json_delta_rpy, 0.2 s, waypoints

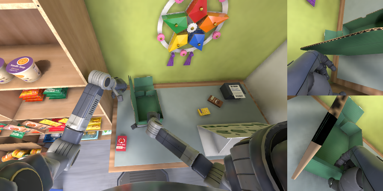R 394 -81 900, -1 -4 -100, 99 -10 -1, 5, tips 14 35 124, 17 66 125, 7 45 65, -10 43 57, -22 41 52. L 521 97 1074, 7 28 -96, -64 75 17, 33, tips 15 -13 124, 15 -80 125, 6 -43 74, -10 -40 66, -22 -39 59. Base. Head -6 57. Camera 103 -7 1688, 54 -5 -84, -10 -99 0

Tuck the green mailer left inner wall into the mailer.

{"right": {"position": {"x": -0.1, "y": -0.4, "z": 0.2}, "grip": 0.19, "thumb": {"thumb_x": 1.1, "thumb_y": -10.6, "thumb_z": 0.5}, "index": {"index_x": -0.7, "index_y": 3.8, "index_z": 0.0}, "middle": {"middle_x": 0.0, "middle_y": -1.4, "middle_z": 5.0}, "ring": {"ring_x": 0.0, "ring_y": -2.0, "ring_z": 4.2}, "little": {"little_x": 1.0, "little_y": -1.9, "little_z": 4.5}}, "left": {"position": {"x": -1.8, "y": -3.2, "z": 12.4}, "rotation": {"roll": -0.5, "pitch": 0.1, "yaw": 1.2}, "thumb": {"thumb_x": 0.2, "thumb_y": 0.6, "thumb_z": -0.1}, "index": {"index_x": 0.0, "index_y": -0.2, "index_z": 0.0}, "middle": {"middle_x": 0.0, "middle_y": -0.2, "middle_z": -0.5}, "ring": {"ring_x": 0.0, "ring_y": 0.1, "ring_z": -0.4}, "little": {"little_x": 0.0, "little_y": -0.1, "little_z": 0.0}}}
